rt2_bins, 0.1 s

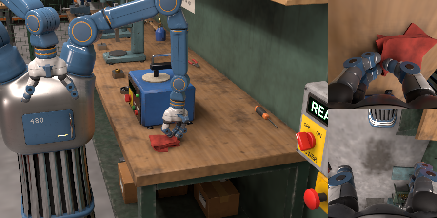R 447 16 1208, 0 0 -100, 0 100 0, 115, tips 0 -72 116, 15 70 117, -15 70 117. L 183 479 887, 3 -14 -99, 26 -96 14, 1, tips 0 12 112, 15 -12 114, -16 -12 115. Camera 1710 8 1682, -88 25 -40, 27 96 0

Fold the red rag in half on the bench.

0 128 128 128 128 128 128 0 128 128 128 128 128 128 128 128 128 128 136 128 128 128 128 255 128 128 128 128 128 128 128 128 128
